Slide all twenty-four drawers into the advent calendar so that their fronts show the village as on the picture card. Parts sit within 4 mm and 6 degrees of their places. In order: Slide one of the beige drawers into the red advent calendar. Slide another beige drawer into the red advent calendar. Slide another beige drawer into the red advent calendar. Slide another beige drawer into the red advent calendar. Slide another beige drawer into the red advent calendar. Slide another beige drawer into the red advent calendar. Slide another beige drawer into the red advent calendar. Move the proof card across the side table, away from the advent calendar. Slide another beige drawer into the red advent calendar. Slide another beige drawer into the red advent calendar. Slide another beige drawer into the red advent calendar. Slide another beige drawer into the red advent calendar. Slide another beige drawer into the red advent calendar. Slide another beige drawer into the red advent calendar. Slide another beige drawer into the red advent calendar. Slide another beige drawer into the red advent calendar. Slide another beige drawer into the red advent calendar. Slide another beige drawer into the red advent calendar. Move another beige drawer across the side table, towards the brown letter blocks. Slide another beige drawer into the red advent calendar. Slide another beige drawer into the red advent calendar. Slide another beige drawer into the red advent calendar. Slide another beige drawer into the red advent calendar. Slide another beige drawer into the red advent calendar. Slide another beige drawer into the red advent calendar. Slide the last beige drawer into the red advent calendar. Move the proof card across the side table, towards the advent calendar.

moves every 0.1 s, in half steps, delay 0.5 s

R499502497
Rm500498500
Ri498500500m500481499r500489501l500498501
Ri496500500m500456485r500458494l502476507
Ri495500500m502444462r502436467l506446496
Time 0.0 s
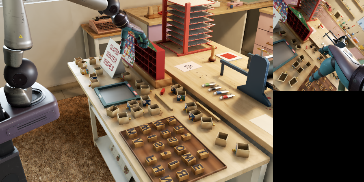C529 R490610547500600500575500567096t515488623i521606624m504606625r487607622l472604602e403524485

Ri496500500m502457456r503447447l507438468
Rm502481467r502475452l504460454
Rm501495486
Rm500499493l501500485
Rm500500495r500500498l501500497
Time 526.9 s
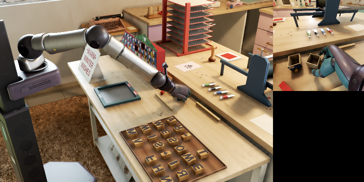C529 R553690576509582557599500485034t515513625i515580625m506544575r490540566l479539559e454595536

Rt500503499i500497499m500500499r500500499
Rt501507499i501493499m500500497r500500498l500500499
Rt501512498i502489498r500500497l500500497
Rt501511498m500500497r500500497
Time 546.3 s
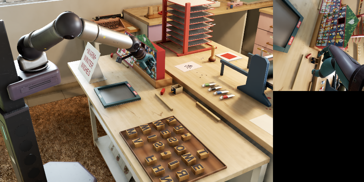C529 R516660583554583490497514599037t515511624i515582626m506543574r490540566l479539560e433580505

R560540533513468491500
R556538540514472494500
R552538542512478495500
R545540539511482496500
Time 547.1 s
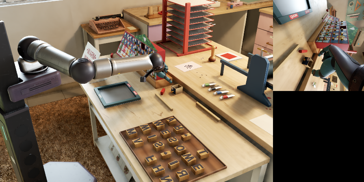C529 R537672590562574527458502591037t515511624i515582626m506543574r490540566l479539560e443623509

R518524509
R511514505
hold
hold
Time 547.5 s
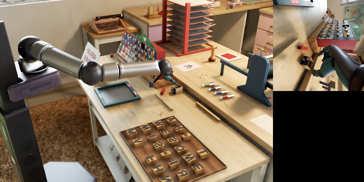C529 R543678595561572533453499588037t515511624i515582626m506543574r490540566l479539560e448630519

R498502499
hold
hold
hold
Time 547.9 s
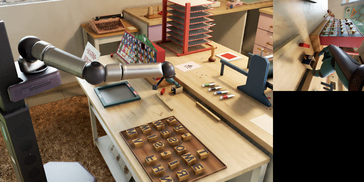C529 R546681596561572534452499588037t515511624i515582626m506543574r490540566l479539560e450631523

R497500501
R496498503
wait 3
R499514502
R499528502498500499500
R500538500
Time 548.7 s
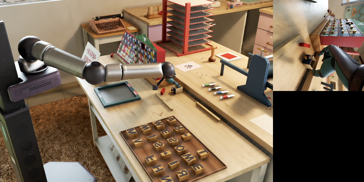C529 R546681596561572534452499588037t515511624i515582626m506543574r490540566l479539560e450631523

R500538500
R501534498
R500530500
R498520499
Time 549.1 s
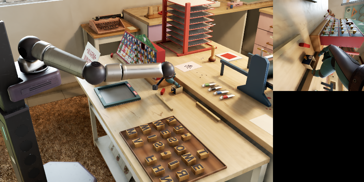C529 R546683596561572533452500588037t515511624i515582626m506543574r490540566l479539560e450632524

hold
hold
hold
Rt500505500i500496500
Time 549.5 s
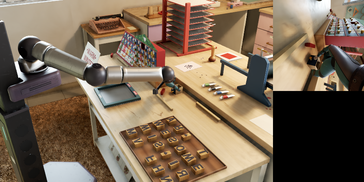C529 R546689596561572533452500588037t515511624i515582626m506543574r490540566l479539560e450635526

hold
Ri500496500
Rt500504500i500495500
Rt500504500i500495500
Ri500494500
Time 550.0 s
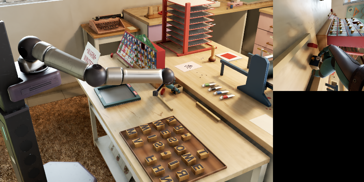C529 R546690596561572533452500588037t515511624i515582626m506543574r490540566l479539560e450636526

Rt500504500i500494500
Rt500501500i500498500
Rt500505499i500494499m500500499r500500499l500500499
Rt501510498i501490498m500500497r500500497l500500497
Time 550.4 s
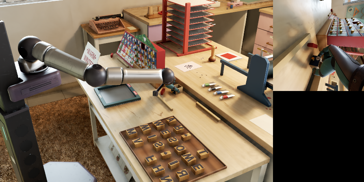C529 R546690596561572533452500588028t515517624i515576626m506543574r490540566l479539560e450636526

Rt501512498i502488497l501500497
Rm500500497r500500497
Rt500513498i501488497m500500497r500500497l501501497
Ri501488498m500500497
Rm500500497r500500497
Rt501513498m500500497r500500497l500500498
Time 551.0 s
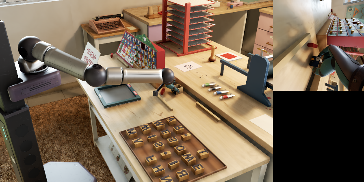C529 R546690596561572533452500588025t515518624i515573626m507543572r490540564l479539558e450636526

hold
R496494498m500500497r500501497l500500498
R494482499
R488466496
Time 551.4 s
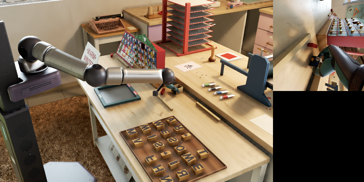C529 R546690596561572533452500588025t515518624i515572625m507544568r490540561l479540555e450636526

R483454494m500501498r500501499l500501499
R475448487499502502500
R463442479497502505500
R448442469495500509500r500501499l500501499e475448435
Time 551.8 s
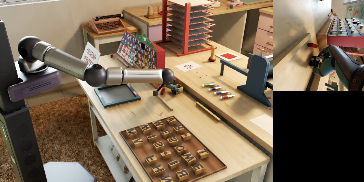C529 R546690596561572533452500588025t515519624i515573625m507544565r490540558l479540553e450635525

R433442459495500511500
R420446455494500512500
R412446457493502514500
R407448466493502514500
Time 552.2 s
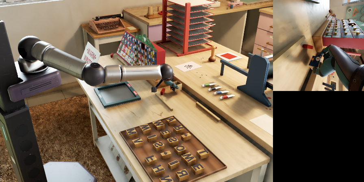C529 R543682595561572532453500588025t515519624i515573625m507544563r490541557l478541551e448630519

R405450479493502514500e453434442
R405450497495500511500
R405450515495500509500
R407454533496500507500
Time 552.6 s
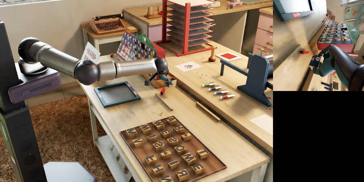C529 R532672588557577530453500589025t515519624i515573625m507545563r490542556l478542551e441621506

R410458549497502505500
R417462561
R424466569502502501500
R431468577503502499500
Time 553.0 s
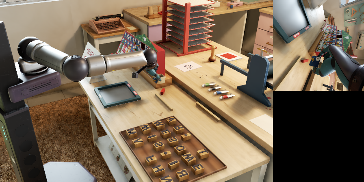C529 R516663585551582526454500589025t515519624i515573625m507545563r490542556l478542551e433611497

R433468583504500497500e503442520
R439470590503500495500
R442470596505500491500t503513498r499501499
R448472602505502489500
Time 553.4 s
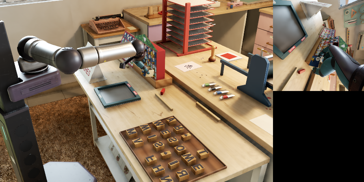C529 R502656593549584524455501589025t515519624i515573625m507545563r490542556l478542551e430601496

R455476601506502488500e520430557
R461486599508502488500
R465506595507500486500t500512498
R476508591507500486500
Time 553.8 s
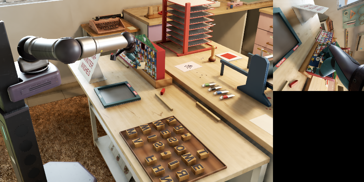C529 R492651608551582525456500590025t515519624i515573625m507545563r490542556l478542551e432591501

R484508584507500486500
R496510574506502488500
R509508563505502489500
R523498552
